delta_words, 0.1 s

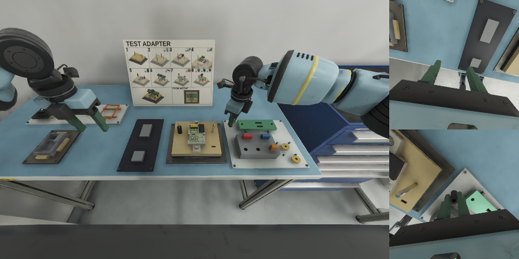R 155 390 371, 0 100 0, 57 0 82, 16. L -314 302 263, 0 100 0, 100 0 1, 62. Base. Head 0 50. Camera 1304, 0 77 64, 100 0 0

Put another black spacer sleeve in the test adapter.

R left 29 up 32 near 13 cw 15 close 15 L right 0 B500500500 E500499
